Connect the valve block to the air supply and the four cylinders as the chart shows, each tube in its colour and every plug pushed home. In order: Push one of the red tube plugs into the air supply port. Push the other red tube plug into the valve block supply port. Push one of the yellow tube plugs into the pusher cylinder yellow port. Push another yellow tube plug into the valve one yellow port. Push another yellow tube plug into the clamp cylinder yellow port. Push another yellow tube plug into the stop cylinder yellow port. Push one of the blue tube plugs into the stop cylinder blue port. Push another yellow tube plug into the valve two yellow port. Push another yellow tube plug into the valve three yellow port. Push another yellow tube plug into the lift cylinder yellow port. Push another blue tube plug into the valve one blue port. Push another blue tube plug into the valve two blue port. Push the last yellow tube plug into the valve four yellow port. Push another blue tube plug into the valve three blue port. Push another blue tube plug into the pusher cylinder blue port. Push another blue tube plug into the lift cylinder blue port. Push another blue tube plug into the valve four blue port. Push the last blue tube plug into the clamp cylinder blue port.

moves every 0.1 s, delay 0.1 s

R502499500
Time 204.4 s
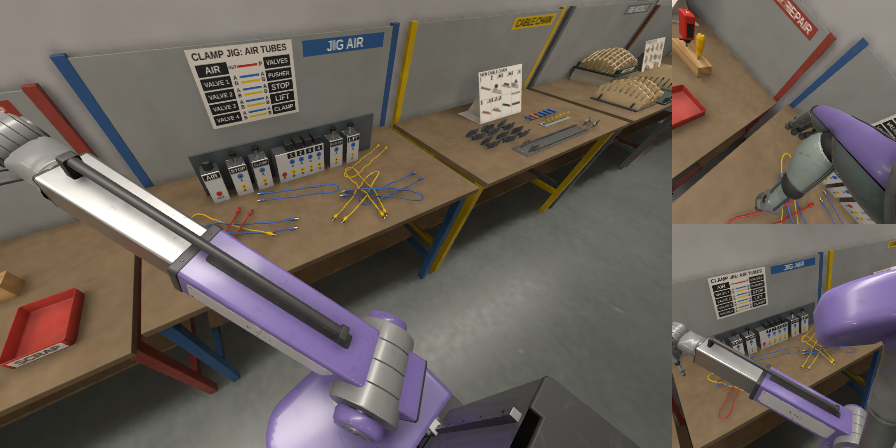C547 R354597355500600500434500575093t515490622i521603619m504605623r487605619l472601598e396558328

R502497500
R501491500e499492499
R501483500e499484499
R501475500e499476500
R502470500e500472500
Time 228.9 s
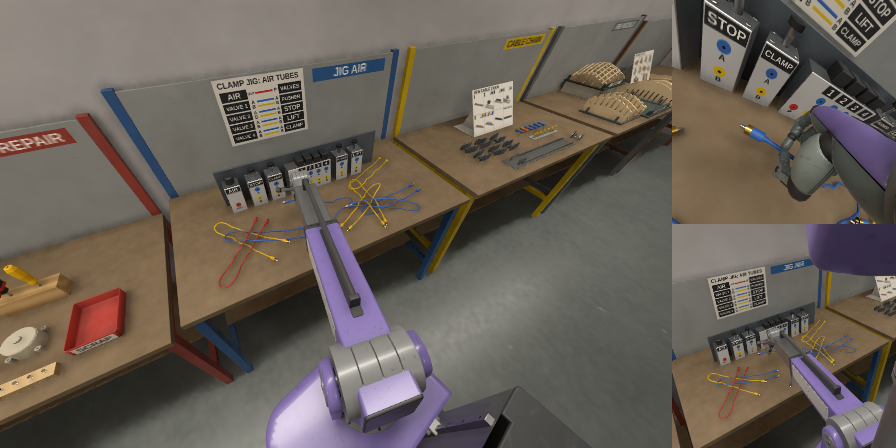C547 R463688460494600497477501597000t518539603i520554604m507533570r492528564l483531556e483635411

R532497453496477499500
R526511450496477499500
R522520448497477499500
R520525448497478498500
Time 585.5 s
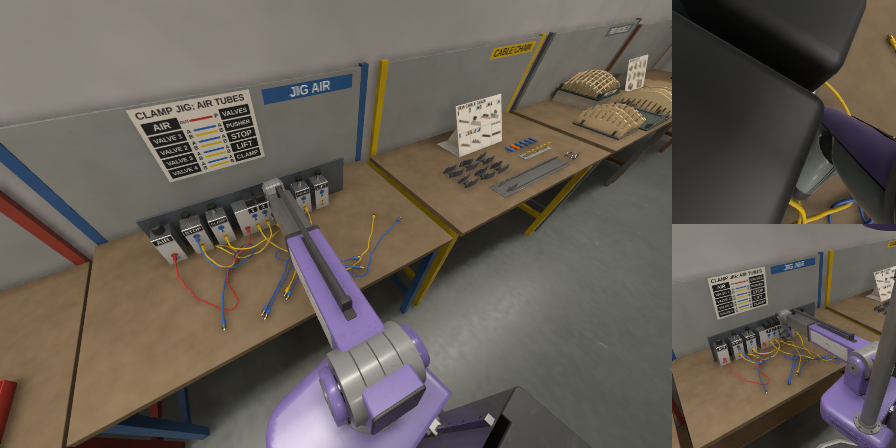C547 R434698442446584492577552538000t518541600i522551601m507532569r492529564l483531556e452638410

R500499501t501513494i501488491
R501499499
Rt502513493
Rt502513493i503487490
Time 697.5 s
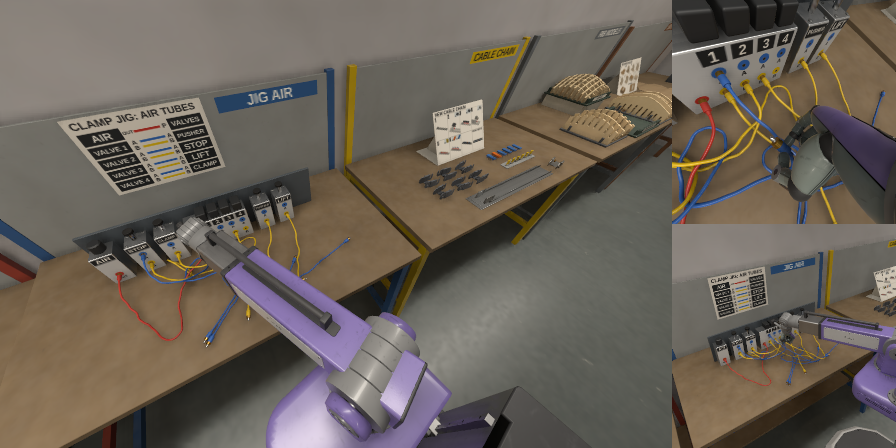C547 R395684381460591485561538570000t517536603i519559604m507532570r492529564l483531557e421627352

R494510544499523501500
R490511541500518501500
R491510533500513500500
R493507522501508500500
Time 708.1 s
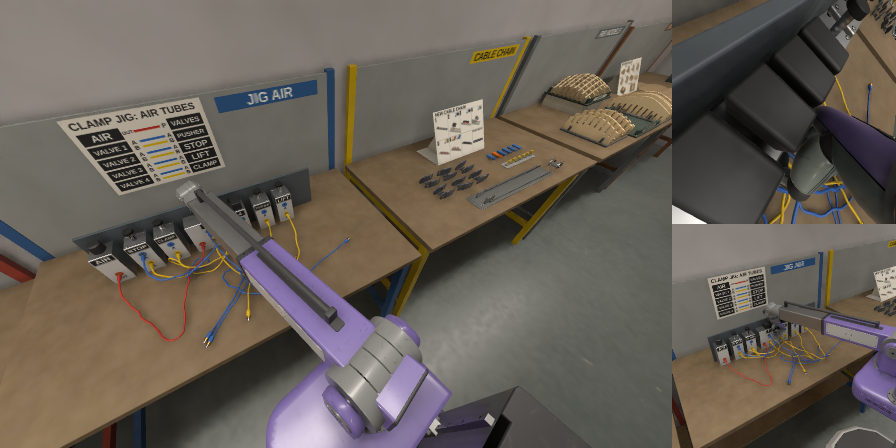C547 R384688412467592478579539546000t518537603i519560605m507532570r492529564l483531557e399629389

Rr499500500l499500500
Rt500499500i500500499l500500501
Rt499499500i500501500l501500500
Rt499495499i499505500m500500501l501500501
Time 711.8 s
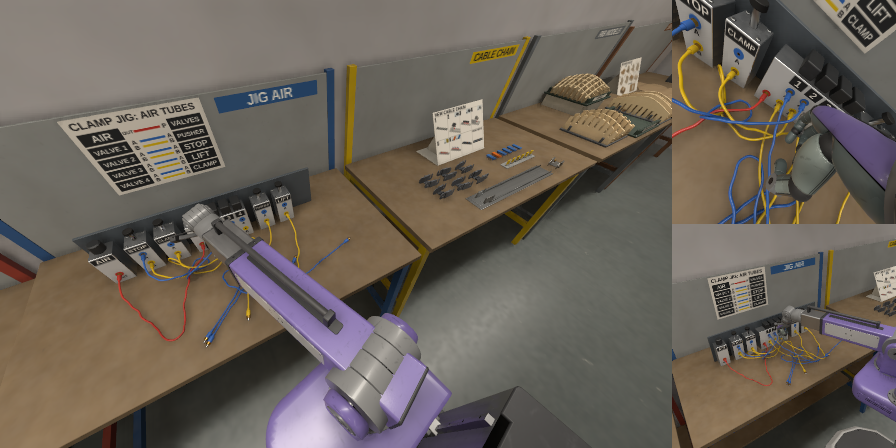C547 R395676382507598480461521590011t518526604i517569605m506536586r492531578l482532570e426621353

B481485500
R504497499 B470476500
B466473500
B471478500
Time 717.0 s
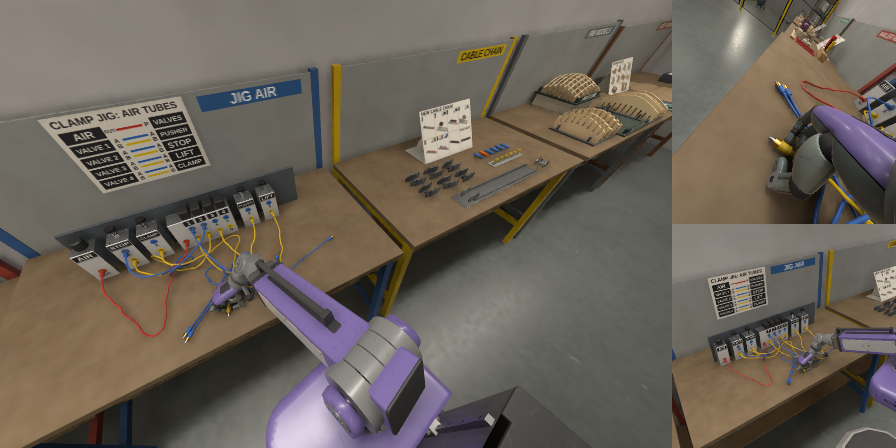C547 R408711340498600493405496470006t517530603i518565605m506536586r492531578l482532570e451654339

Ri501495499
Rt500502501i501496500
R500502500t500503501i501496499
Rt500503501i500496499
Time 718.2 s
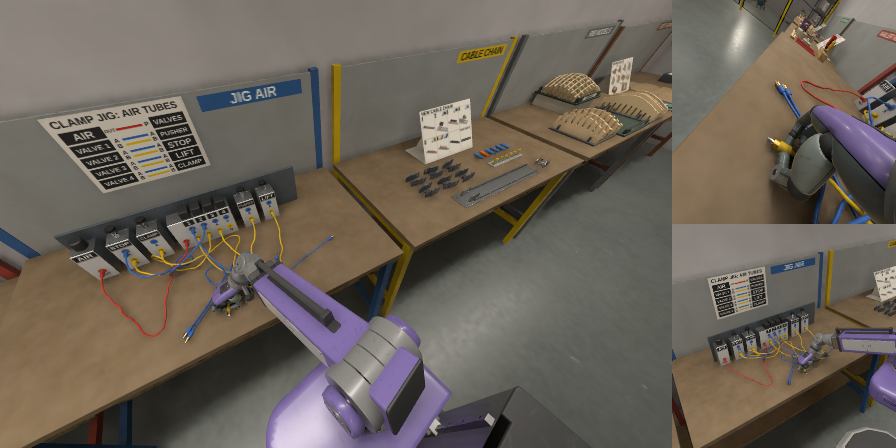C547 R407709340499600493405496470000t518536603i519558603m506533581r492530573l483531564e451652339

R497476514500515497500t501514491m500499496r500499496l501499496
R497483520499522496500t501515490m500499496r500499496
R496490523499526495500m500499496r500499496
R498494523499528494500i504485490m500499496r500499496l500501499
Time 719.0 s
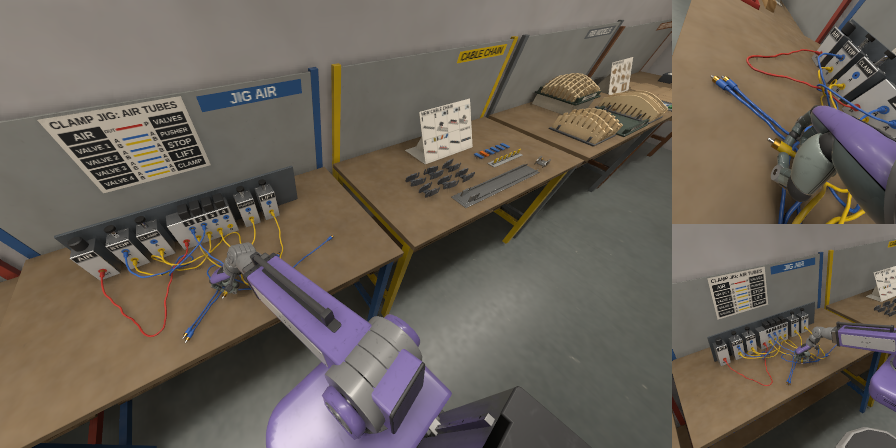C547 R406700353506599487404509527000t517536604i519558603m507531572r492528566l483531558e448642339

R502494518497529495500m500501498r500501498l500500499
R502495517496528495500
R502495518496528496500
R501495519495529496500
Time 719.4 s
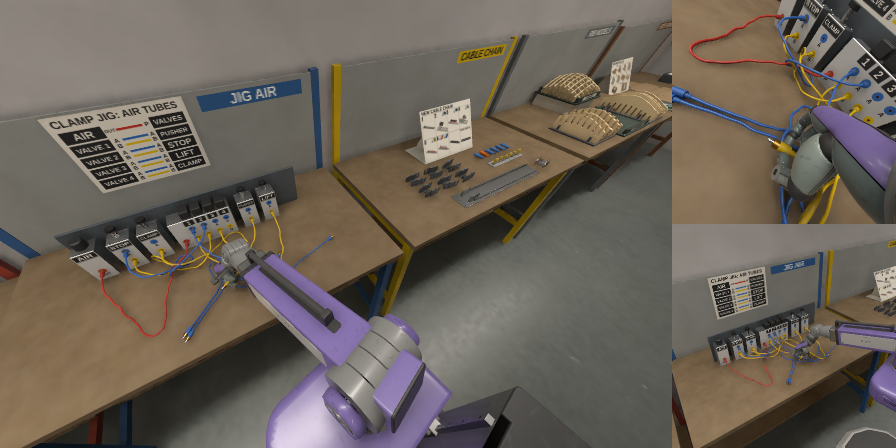C547 R406698359506598479421518559000t517536604i519558603m507532570r492529565l483531557e445640340

R500495519495529497500
R499495520494529497500
R499495520495529498500
R499495520495529498500
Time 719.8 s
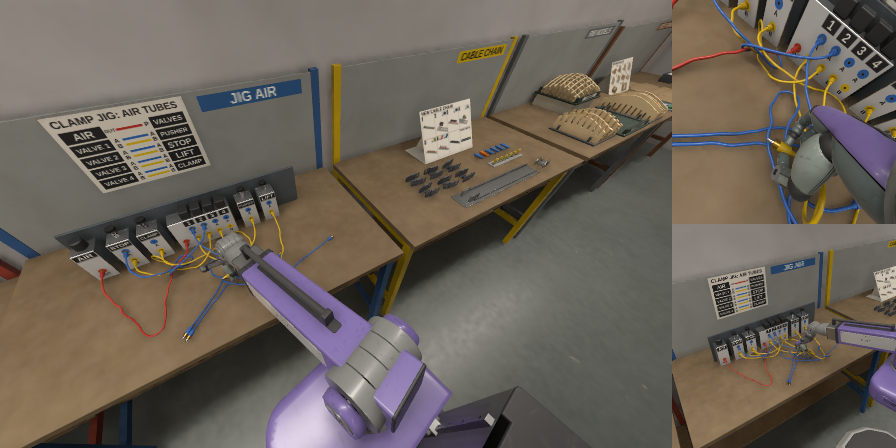C547 R406696366501596471449526582000t517536604i519558603m507532570r492529564l483531557e441637344

R500495520494528499500
R500495521494528499500
R500495521494529500500
R499495520494529500500
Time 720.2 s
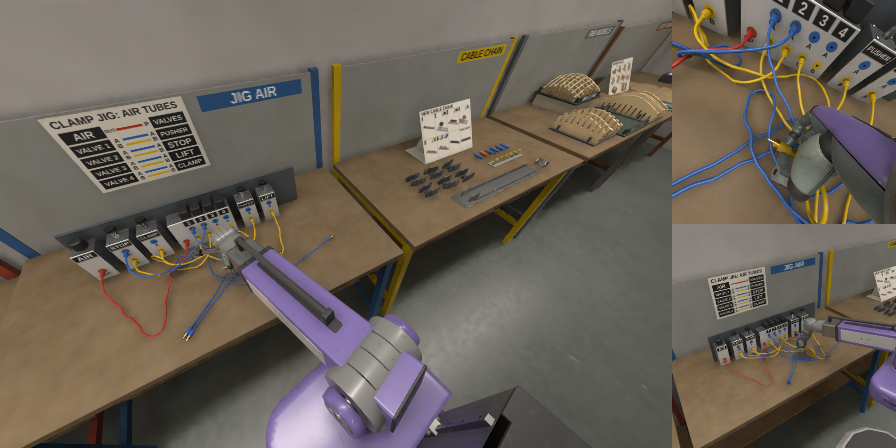C547 R405695374490593465482533593000t517536604i519558603m507532570r492529564l483531557e436636350

R499496520494529501500
R499497521494528502500
R500500520494528503500
R500501520494528503500
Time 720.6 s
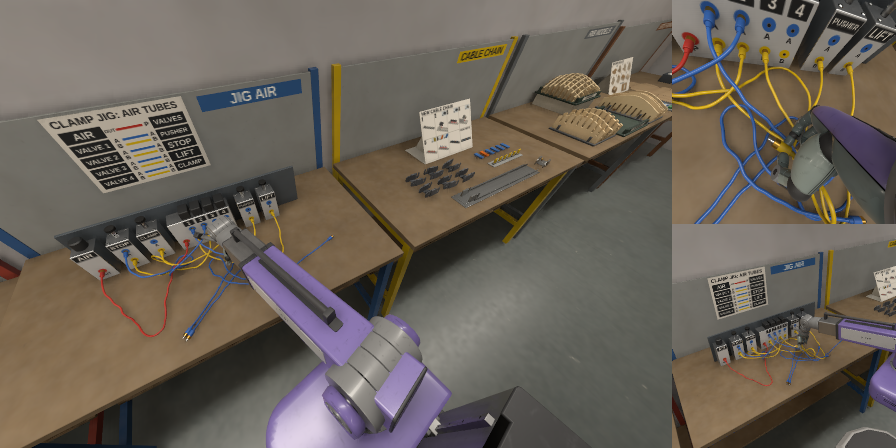C547 R404693381475590464516540590000t518536604i519558603m507532570r492529564l483531557e433635357

R499503519495528503500
R498504520496528503500
R498505520496529504500
R497505522496529504500
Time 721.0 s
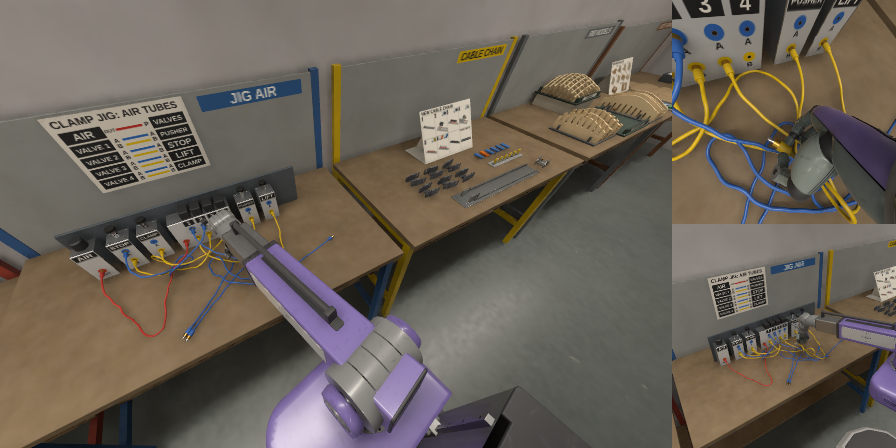C547 R402695388459586471545547576000t518536604i519558603m507532570r492529564l483531557e430636363

R494507527497528504500t501515489i503485491r500500498
R488511535498526504500
R484513539499523503500
R484513537500518501500
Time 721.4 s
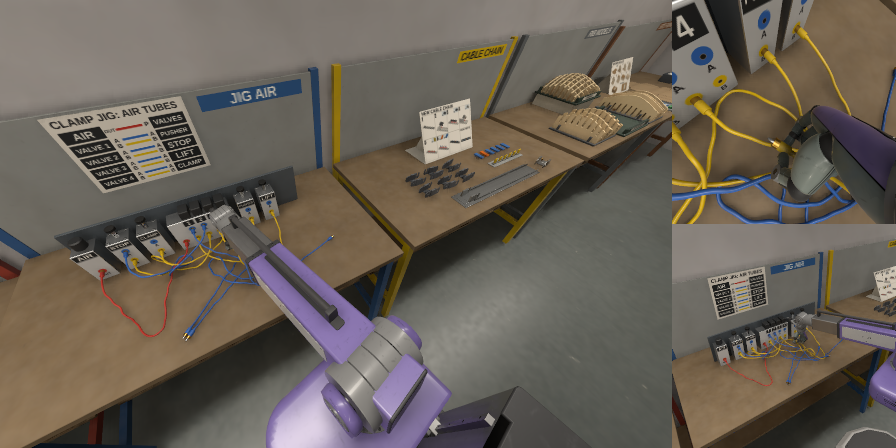C547 R398698400447583484566553554000t518537603i519559604m507532570r492529564l483531556e425640374

R488509529500512500500t502514490i503483489
R491507520500508500500
R495503512
R498501506501502500500
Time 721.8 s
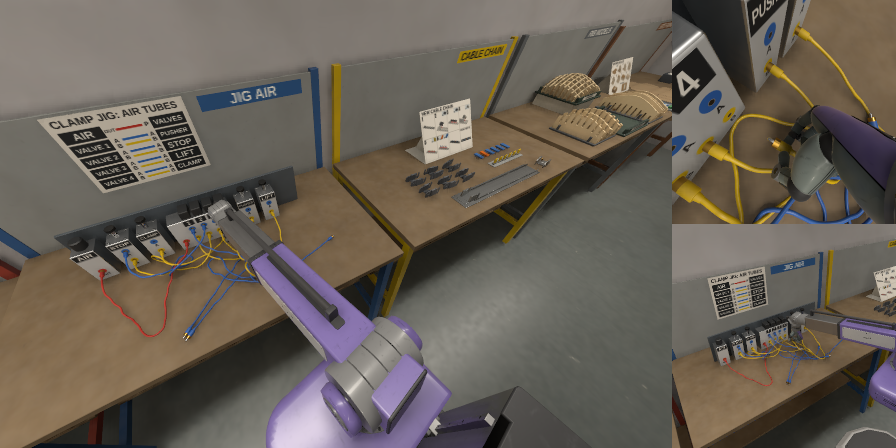C547 R394702410444583492573553542000t518537602i519559605m507532570r492529564l483531556e419643381

hold
R501499500
hold
hold
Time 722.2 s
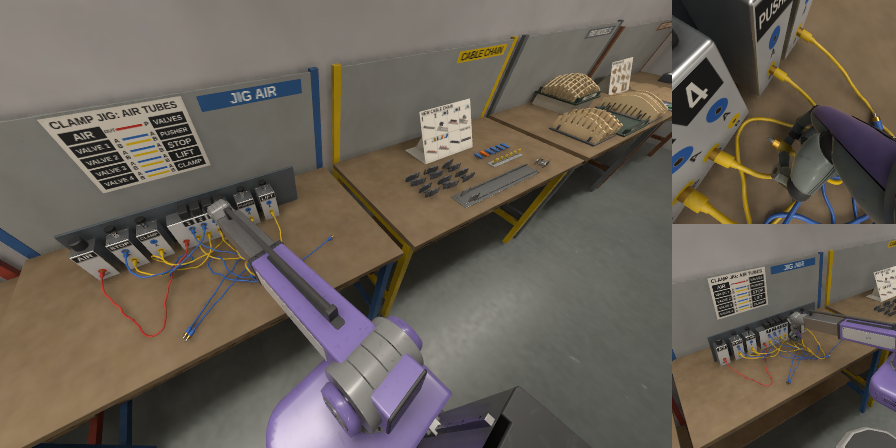C547 R393702411445583493574553542000t518537602i519559605m507532570r492529564l483531556e419643381

R496497507497499499500
R491496514495499498500
R488495520495498498500t501513492i503483488
R488495520495499498500
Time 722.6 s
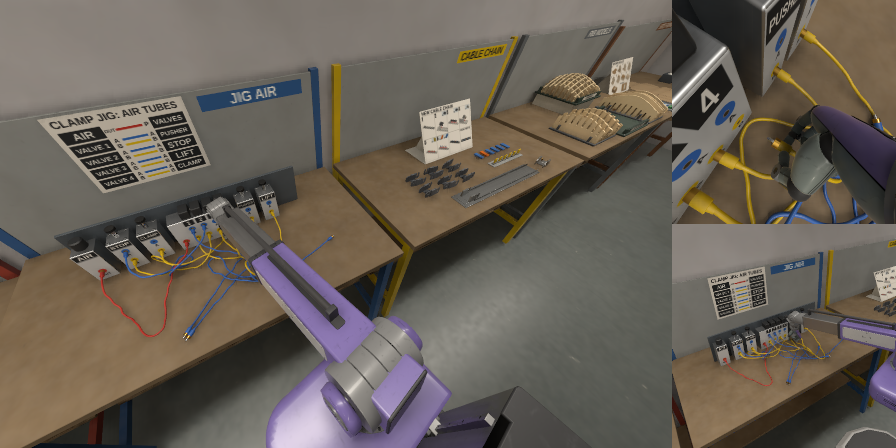C547 R391702414446584490575553540000t518537602i519559605m507532570r492529564l483531556e415642388

R491496517497499498500
R494497513498499498500
R497499507499499499500
R499499504
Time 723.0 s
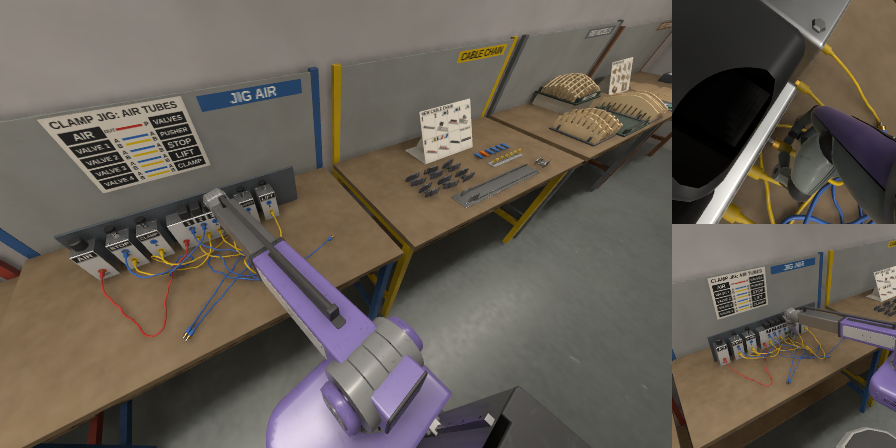C547 R387701420449584485575553539000t517537603i519559605m507532570r492529564l483531556e410641395

hold
hold
hold
hold
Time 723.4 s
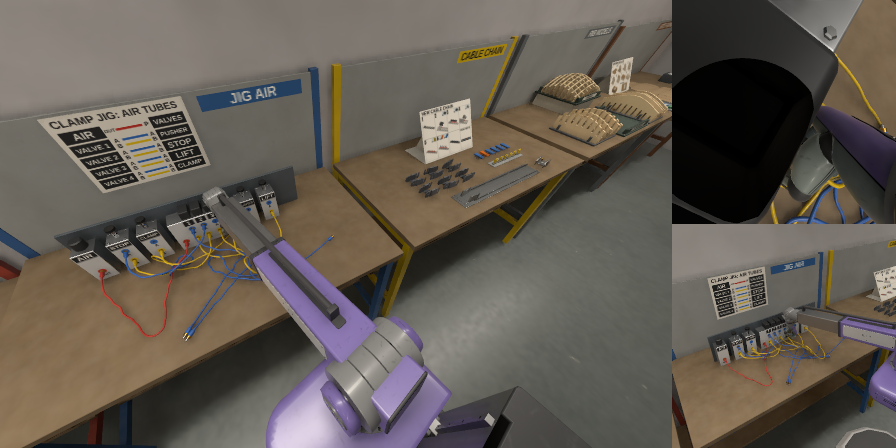C547 R387701421449584485575553539000t517537603i519559605m507532570r492529564l483531556e410641395

R501498501
R501498502
R500498503
R500499503
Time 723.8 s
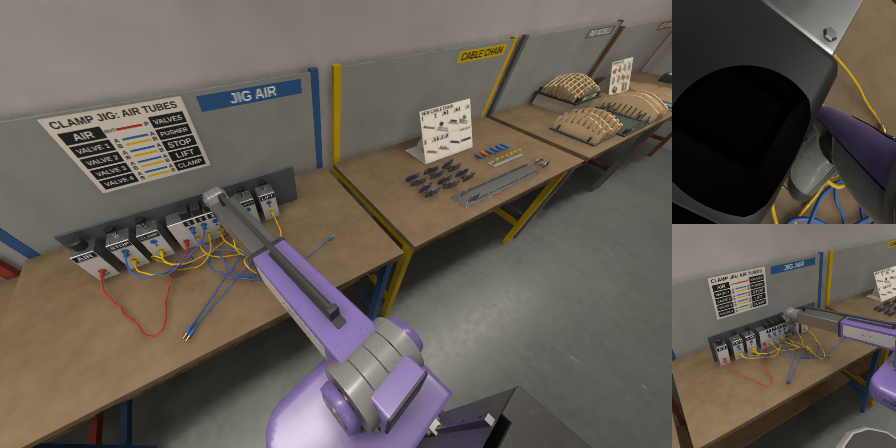C547 R387701421448584485575553539000t517537603i519559605m507532570r492529564l483531556e410641396

R499499504t502513492i503482487
R499499504
R499499503
hold
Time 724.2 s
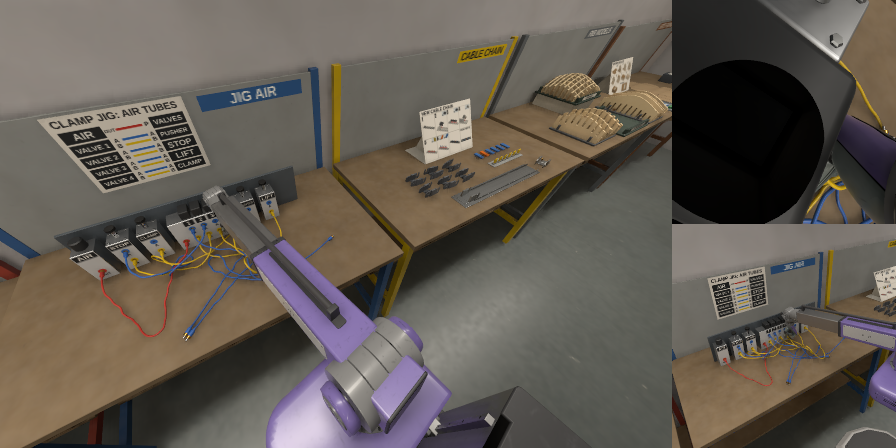C547 R387701422449584485575553539000t517537602i519559605m507532570r492529564l483531556e410641397

R499498502
hold
hold
hold
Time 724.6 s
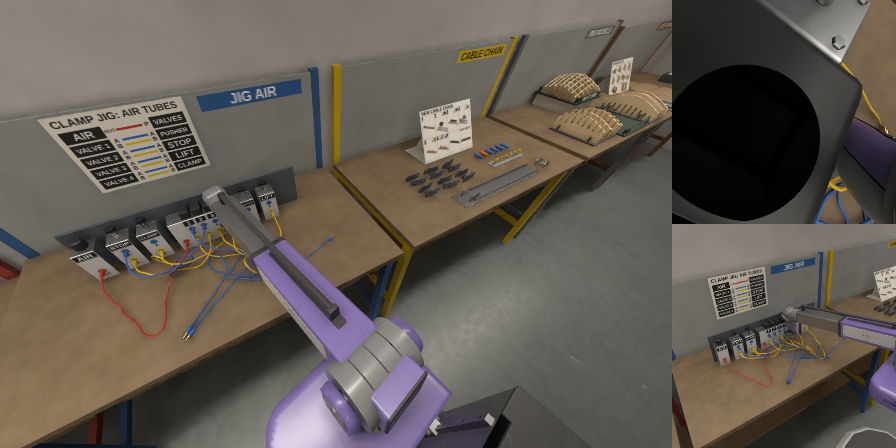C547 R386701423448584485575553539000t517537602i519559605m507532570r492529564l483531556e409641397

hold
R500499502
R499499503
R498499503499499500500
R498498504497498499500
R499498503497499499500
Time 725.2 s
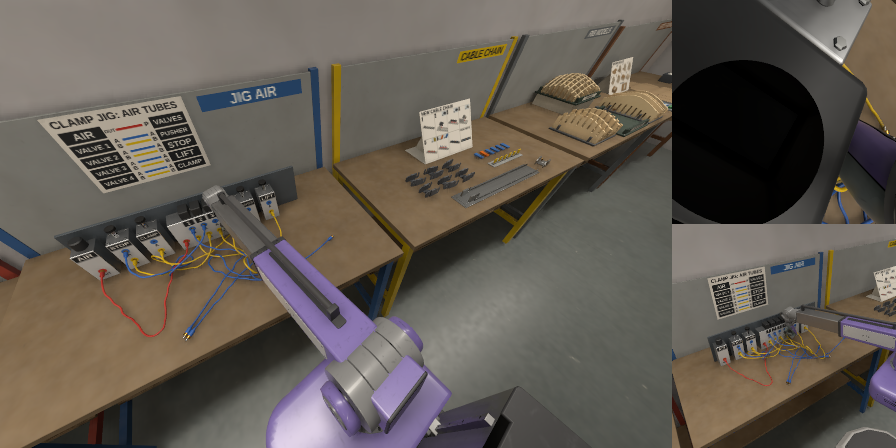C547 R386701423449584484575553539000t517537602i519559605m507532570r492529564l483531556e409641398

R498498503498502499500
R498498503501503500500
R498499504503500501500
R499500504504497502500t503512493
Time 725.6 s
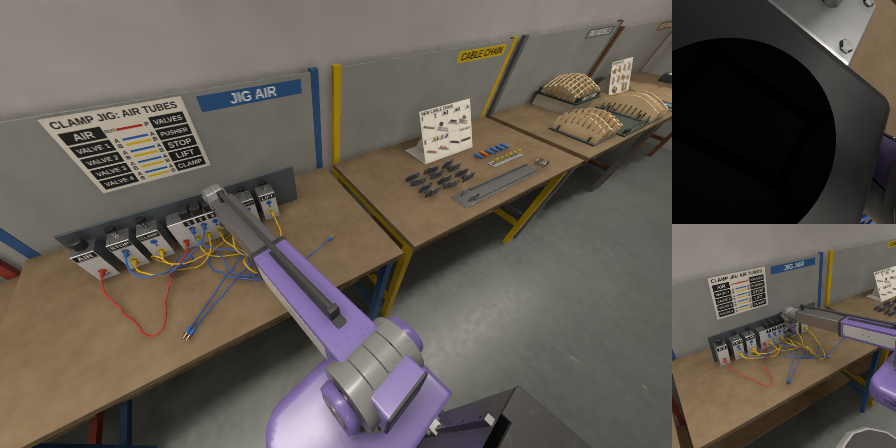C547 R386701423449585484577553537000t516538602i519559605m507532570r492529564l483531556e408641399

R499500504504496503500
R498500504504498502500
R497499504502502502500
R497499503500503500500
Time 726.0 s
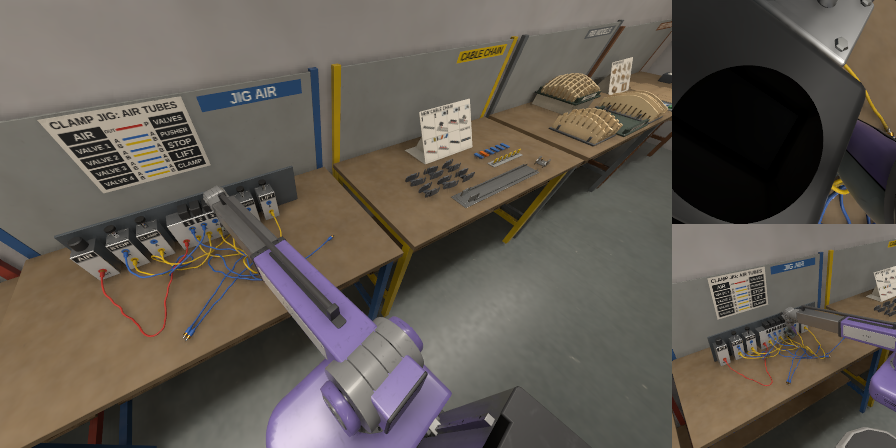C547 R386701424447584487574553541000t517537602i519559605m507532570r492529564l483531556e409641397

R498498503498501499500
R499497503497498498500
R499497504
hold
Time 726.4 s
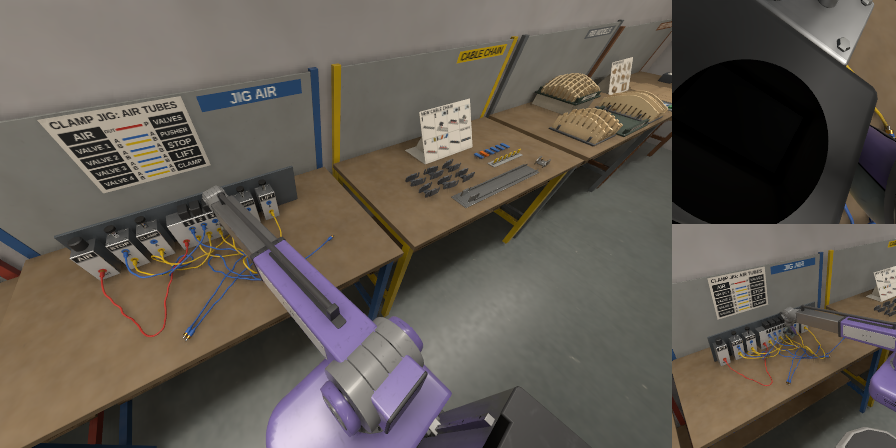C547 R385701424448584486575553539000t517537602i519559605m507532570r492529564l483531556e408641399

hold
hold
R501498499
R502498495
R503498495
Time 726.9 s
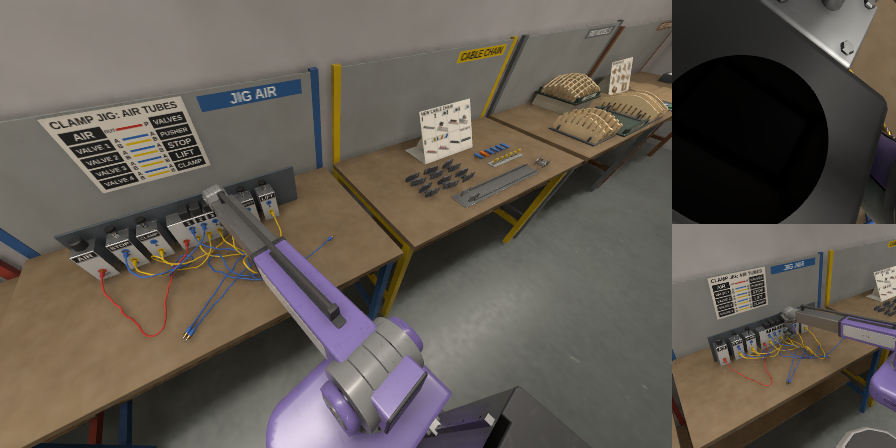C547 R386701424448584485575553539000t518537603i519559605m507532570r492529564l483531556e409641398

Rt502512494i504482486
hold
hold
R501498499
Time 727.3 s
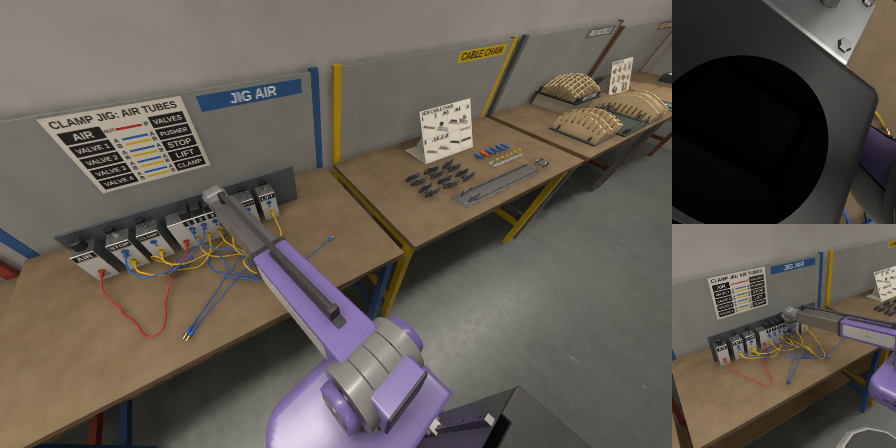C547 R386701423448584485575553539000t519536603i519558605m507532570r492529564l483531556e409641397

hold
hold
hold
R501499500
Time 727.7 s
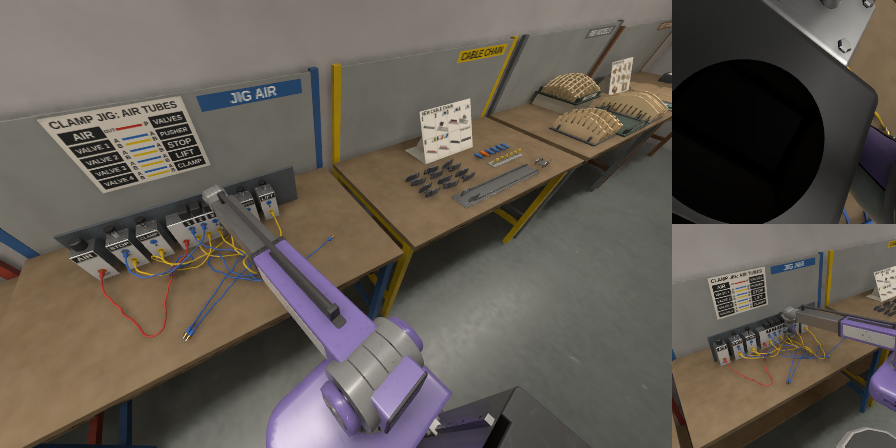C547 R386701423448584485575553539000t519536603i519558605m507532570r492529564l483531556e409641398

hold
Rt500513492
hold
Rt500509495i503487491r500500499
R502498498t500503499i501496498r500500499
R502498497t500499500i500501500r499500500
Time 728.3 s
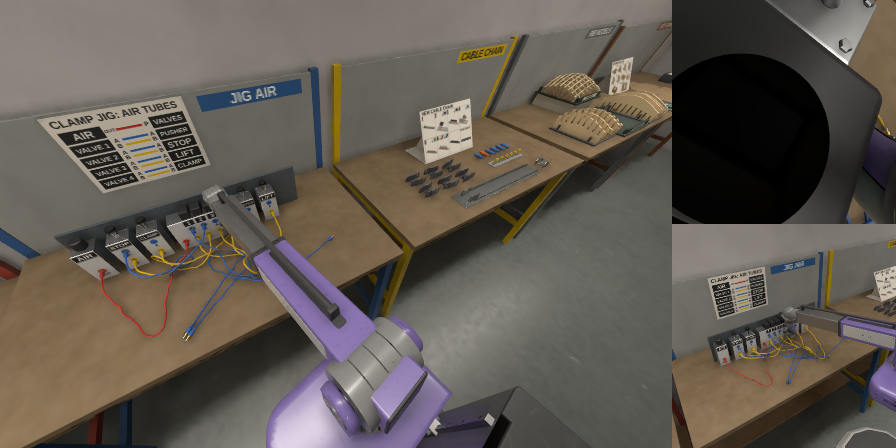C547 R386701423448584485575553539000t519536603i519559605m507532570r492529564l483531556e409641398

Rr499500500
Rt500499500r500501500
Rt500499500i500500499r501500500
Rt500496500i500502500
Rt499492500i499507500m500501506r500500503l500500502
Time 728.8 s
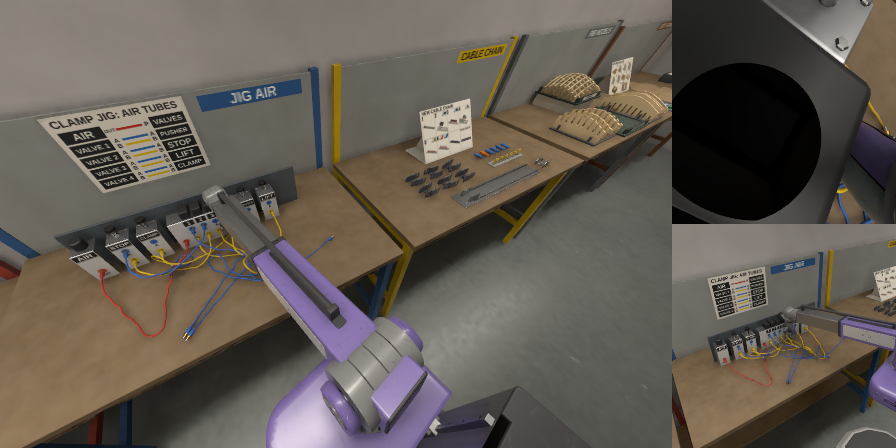C547 R386701423448584485575553539000t519535604i519561605m507532570r493529564l483531556e409641397

Rt498491500i498510500m500501511r499501506l500500509
Rt499495500i499507500m500502512l500500507
Rt499498500i499502500m499503510r499502510l500501509
Ri500499500m499503506
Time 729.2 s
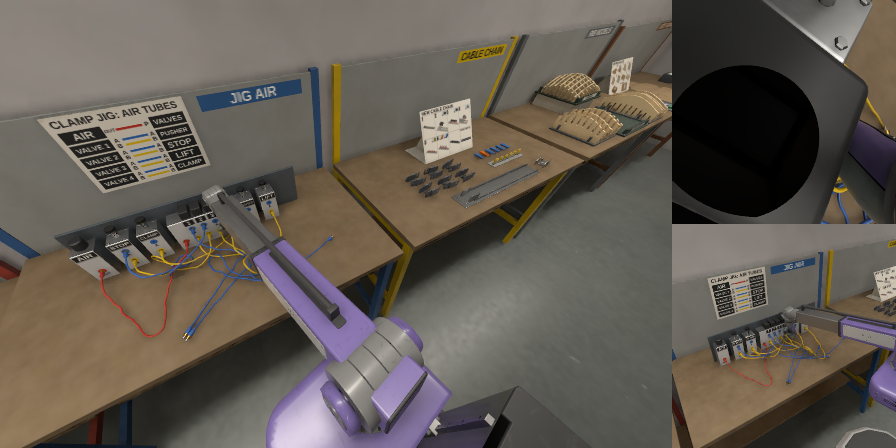C547 R386701423448584485575553539011t518526604i517570605m507534581r492530571l482530563e409641397

Rm500501503r500500504l500501505
R501498500m500501503r500501502
R502496499l500501502
R503489498l500501502
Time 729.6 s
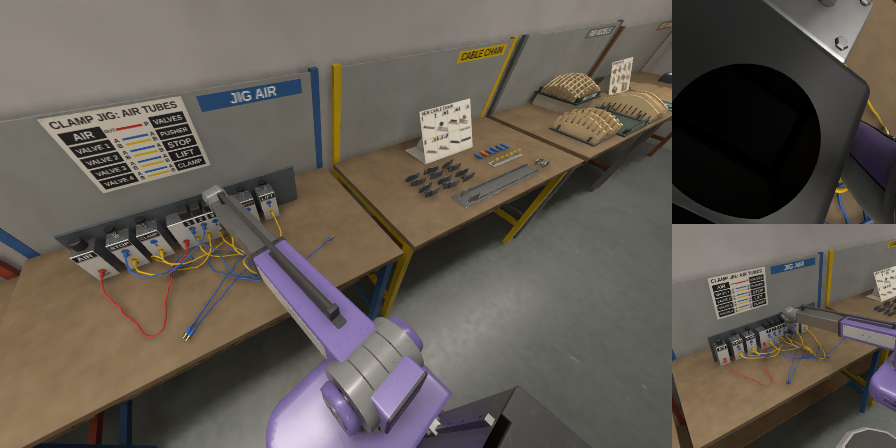C547 R386701423448584485575553539012t517526604i517569605m506536586r492531577l482531568e409640397

R505480495l500501502
R510470490501501500500
R517464485501503498500
R528461484502506496500
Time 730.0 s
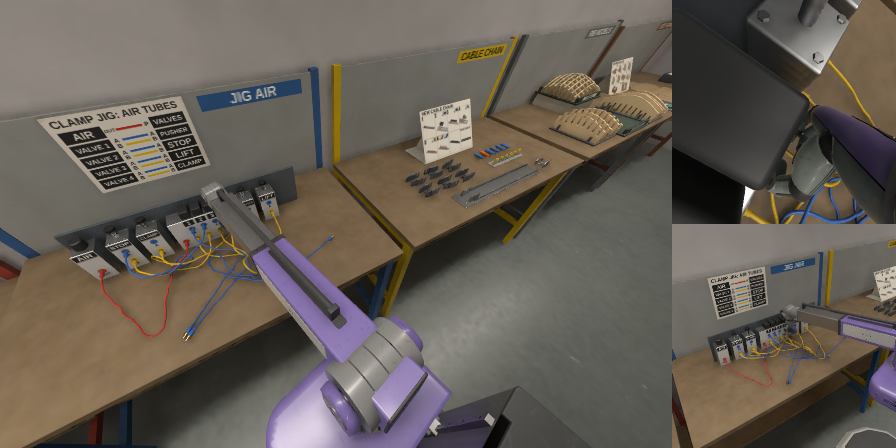C547 R388693420448584486575553539012t517526604i517569605m506536586r492532578l482532570e412632393

R537460486502509494500
R544461489502511492500
R547463490502512491500
R550471489502514489500
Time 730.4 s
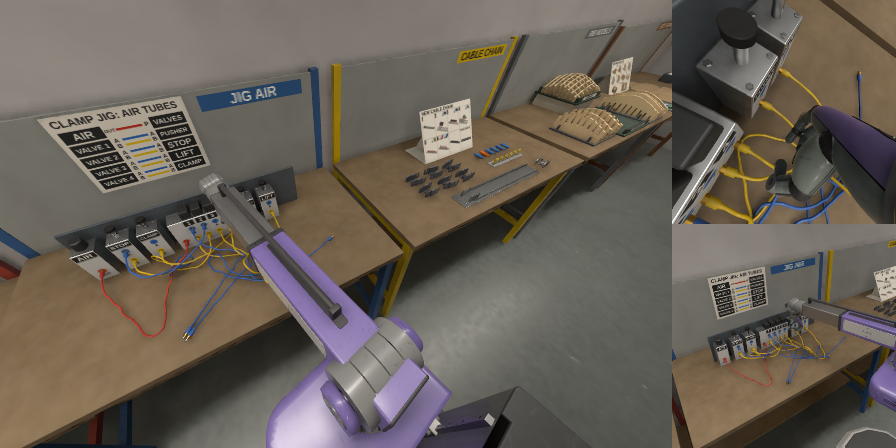C547 R402679416454589494583545531012t517526604i517569605m506536586r492532578l482532570e421620387

R550483487502514489500
R546496487502513490500
R541506488501511491500
R532509491500509493500
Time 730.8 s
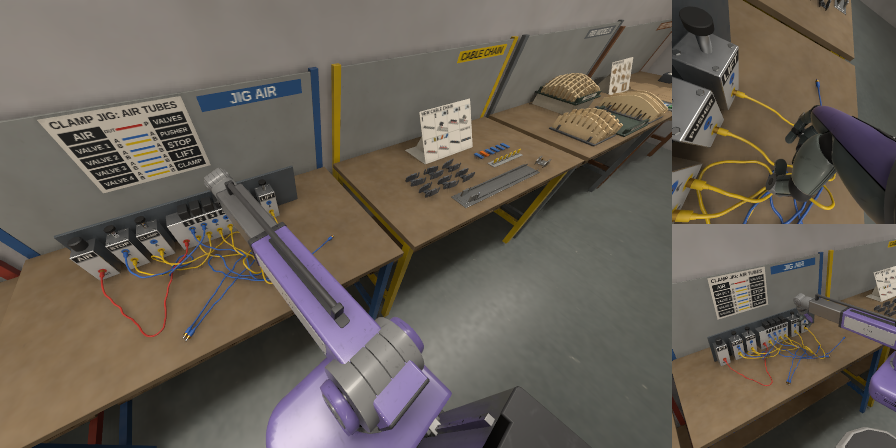C547 R420673412465594503592534517012t517526604i517569605m506536586r492532578l482532570e429618382

R523508493500507495500
R512504496500504497500
hold
hold
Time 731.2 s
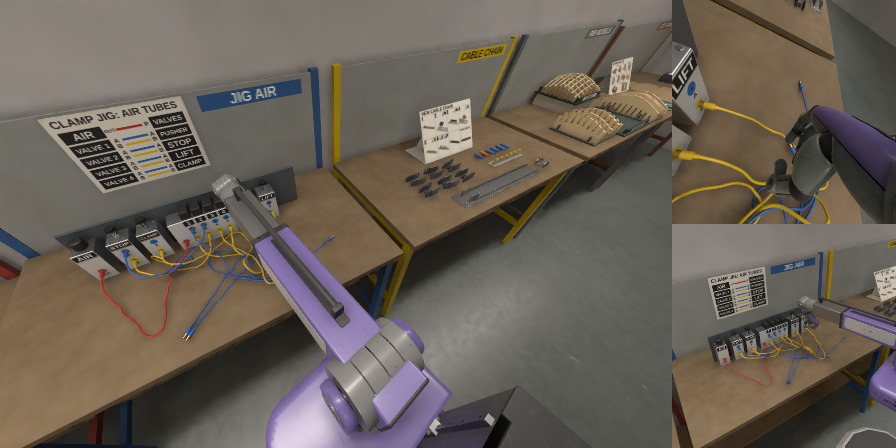C547 R427676409471596506595528510012t517526604i517569605m506536586r492532578l482532570e432621380

hold
hold
B501501500
B504510500
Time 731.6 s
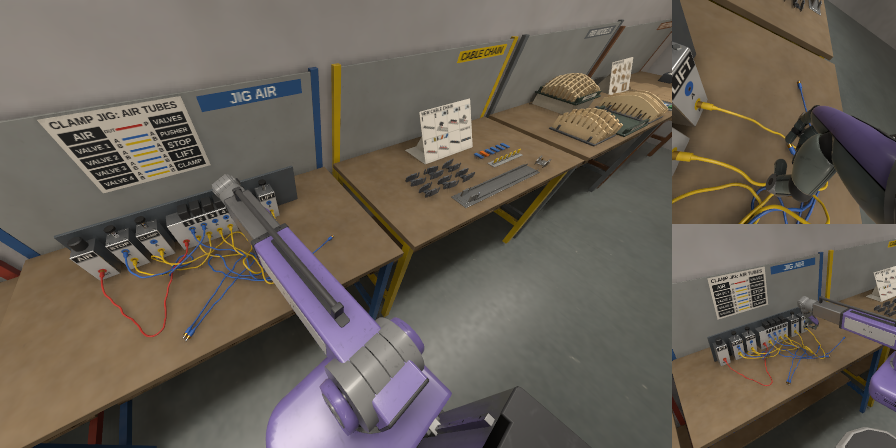C547 R427676409471596506595528510012t517526604i517569605m506536586r492532578l482532570e431621381

B509524500
B515538499
B519547499
B520550499
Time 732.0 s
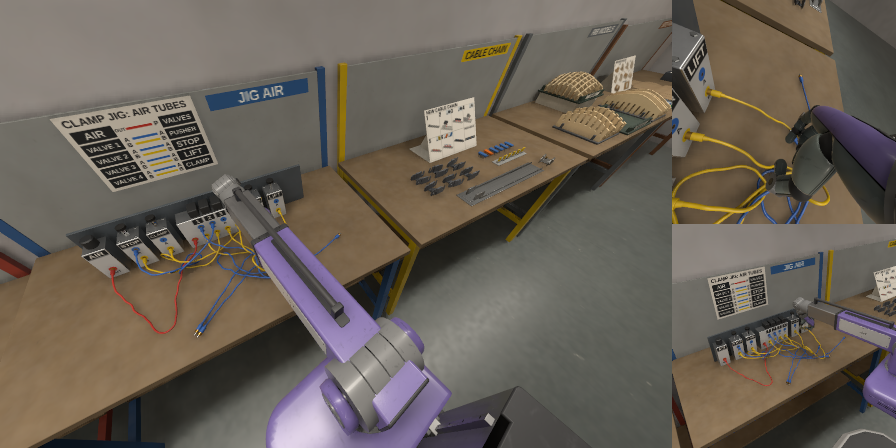C547 R423675411471596506595528510012t517526604i517569605m506536586r492532578l482532570e427620382

B519548500
B515538500
B509523500
hold
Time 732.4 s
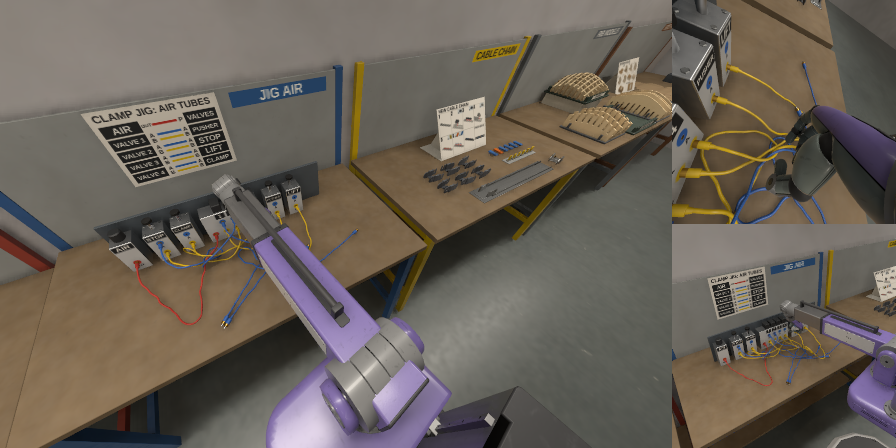C547 R423675413472596506596528509012t517526604i517569605m506536586r492532578l482532570e428620384

hold
hold
hold
hold
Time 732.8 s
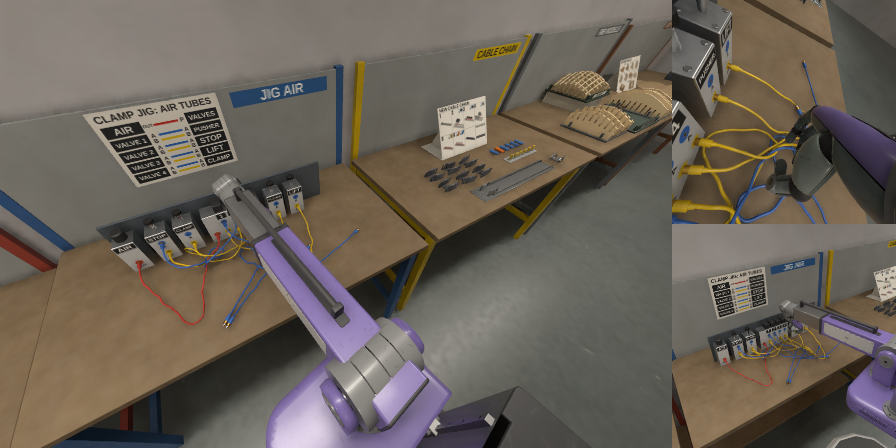C547 R424675413471596506596528509012t517526604i517569605m506536586r492532578l482532570e428620384

hold
hold
R510502496500502498500
R520506492500505496500
R532510487500508494500
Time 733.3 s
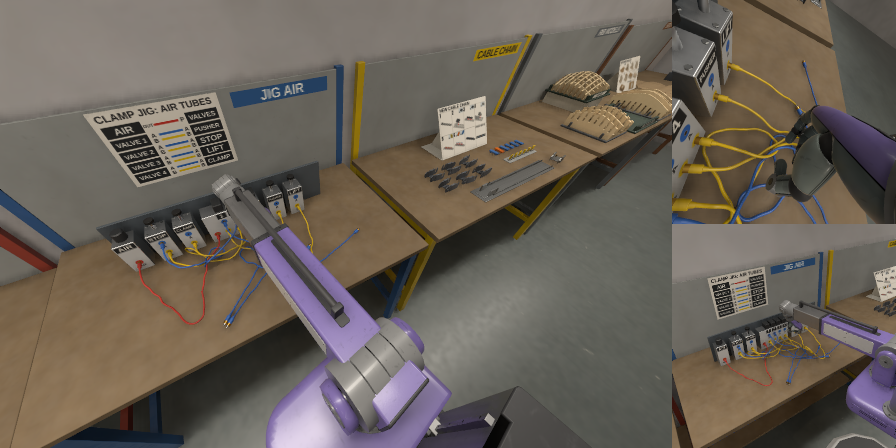C547 R426676413473596506596527508012t517526604i517569605m506536586r492532578l482532570e430621384

R540513485500510492500
R546515483499512491500
R549516484499513490500
R550516483498513490500
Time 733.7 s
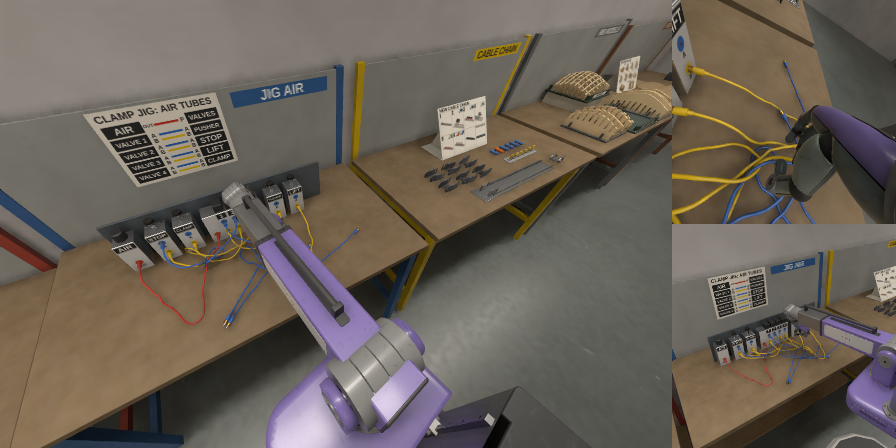C547 R441681407483598509598517495012t517526604i517569605m506536586r492532578l482532570e438627380

R548516483498512490500
R544515483498511491500
R538513485498510492500
R529511489498508494500
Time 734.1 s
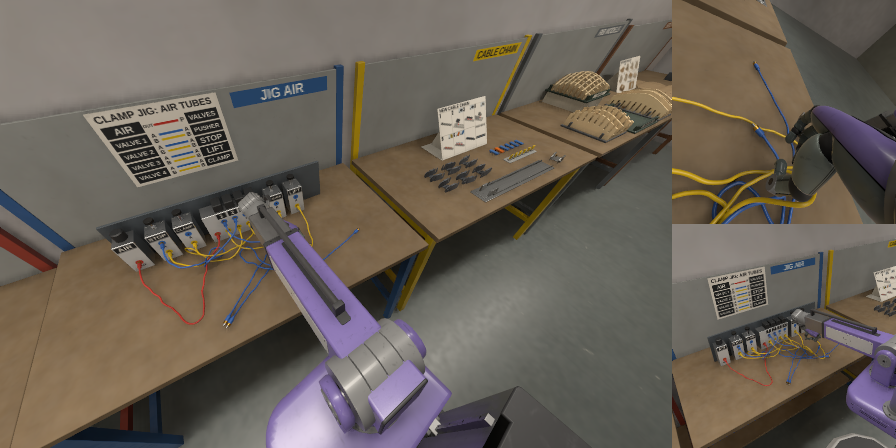C547 R458687401496600508598506480012t517526604i517569605m506536586r492532578l482532570e447634378

R521508492498506495500
R512504495
R505501498
hold
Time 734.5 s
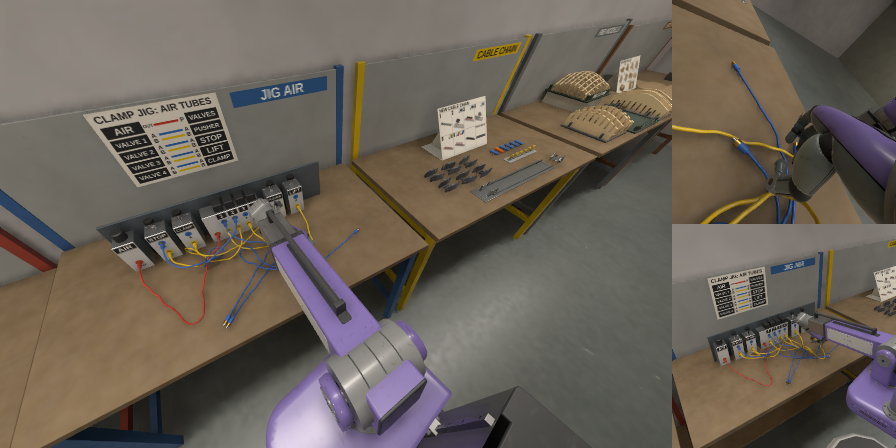C547 R465690398502600507596500474012t517526604i517569605m506536586r492532578l482532570e450637378

hold
hold
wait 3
R501503501500502500500t500501500i500498499
R501510503500504499500t500504499i501496498m500500498r500499498l501500499
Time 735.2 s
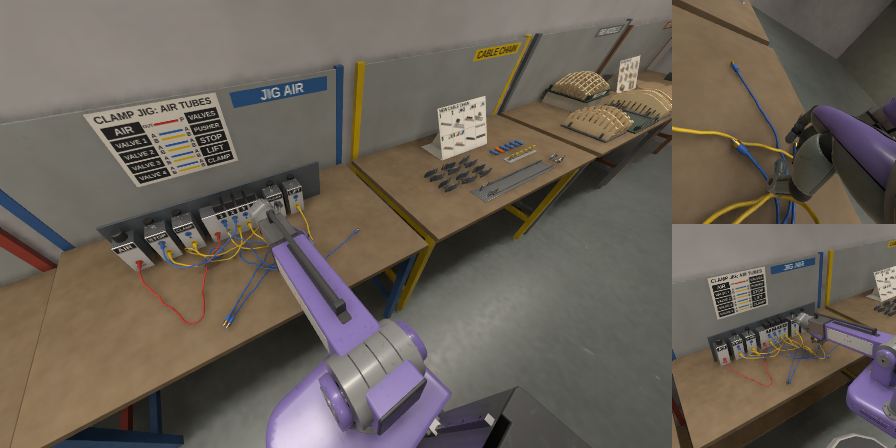C547 R465690398502600507596500474012t517526604i517569605m506536586r492532578l482532570e450637378

R502518505500506499500t500501500i500499499m500501500r499500500l500500501
R503524507500507499500i500500501m500500501
R503526507499508499500t500499501r500500501
R503527508499508498500m500500501
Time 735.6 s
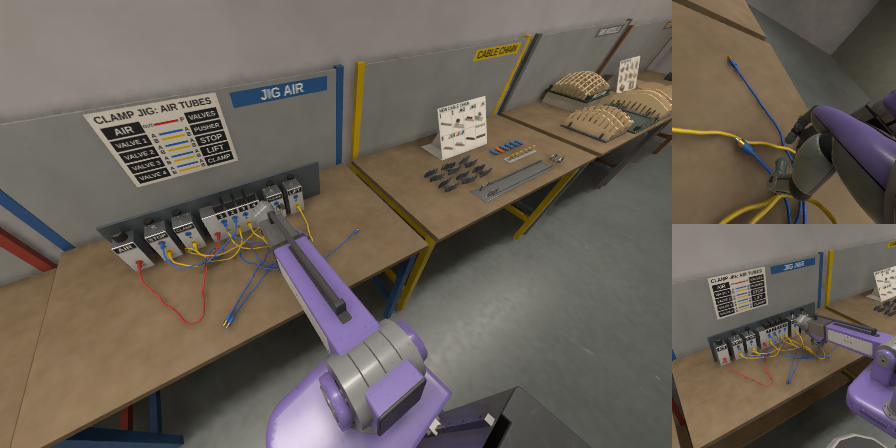C547 R466697400504600506594499466010t517527603i518568605m506536586r491532578l482532570e450644383

R503526507499506498500
R503522505500504499500
R502518503r500500499
R501513502
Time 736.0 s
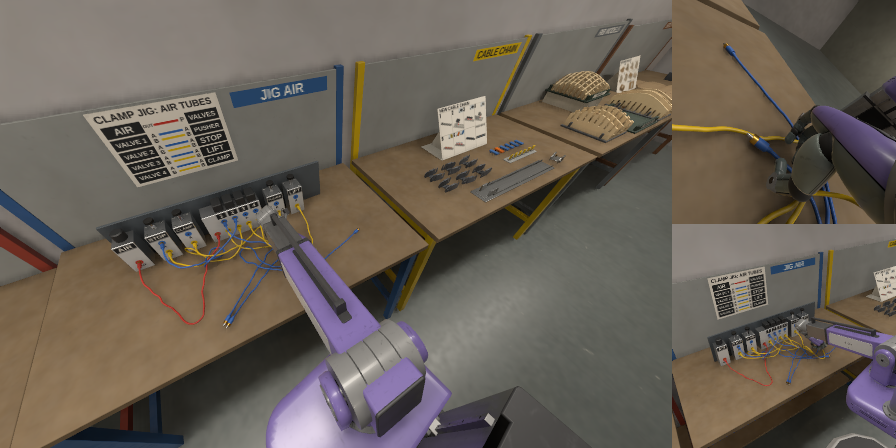C547 R467707403506600505591496459010t517527604i518568606m506536587r492531579l482532571e449653387

R501509501
hold
R503502503
R505501508
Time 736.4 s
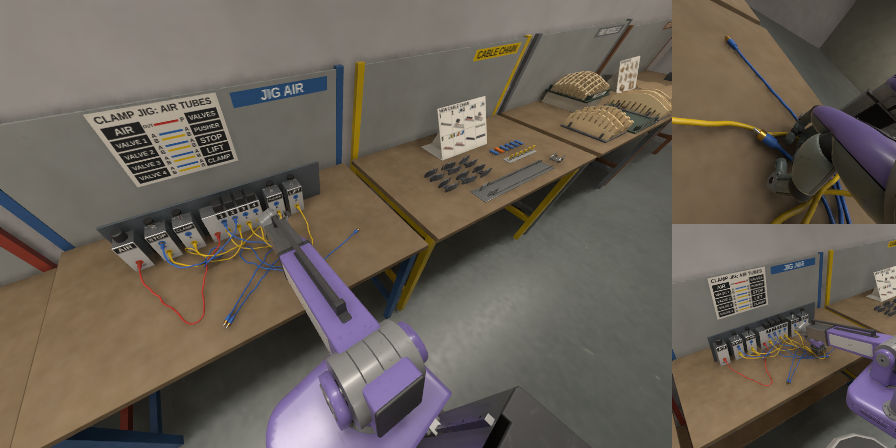C547 R467710403506600505591496459010t517527604i518568605m506536587r492531578l482532571e450654388

R507501514
R507500516i500501500
R506500513
R504500508t501499501
